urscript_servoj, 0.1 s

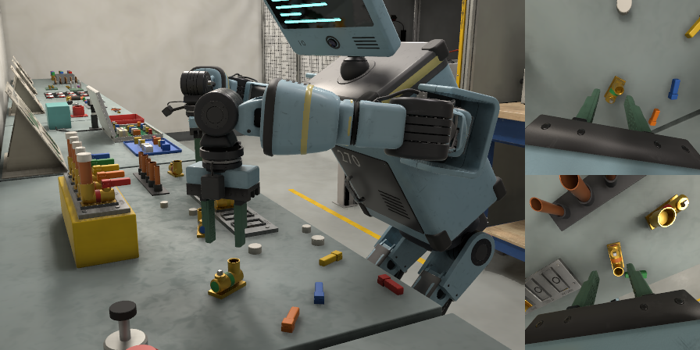R joints 129 66 -85 118 -82 99 -112, 444 -323 79, 0 0 -100, -27 -96 0, 50. L joints 136 45 -97 77 -81 95 -105, 602 329 88, 0 0 -100, -68 73 1, 44. Torso joints 330. Base. Camera 877 1118 408, -39 -89 -25, -91 40 -1
servoj([2.2578, 1.1590, -1.4800, 2.0604, -1.4297, 1.7252, -1.9582]) # right
rq_move(139) # right
servoj([2.3654, 0.7839, -1.6923, 1.3478, -1.4208, 1.6548, -1.8284]) # left
rq_move(152) # left
set_torso([0.330])
set_base([0.000, 0.000, 0.0000])

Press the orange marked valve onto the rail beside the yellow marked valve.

servoj([2.2539, 1.1660, -1.4793, 2.0453, -1.4356, 1.7263, -1.9723]) # right
rq_move(151) # right
servoj([2.3578, 0.7874, -1.6848, 1.3191, -1.4288, 1.6597, -1.9959]) # left
set_base([0.000, 0.000, -0.0001])
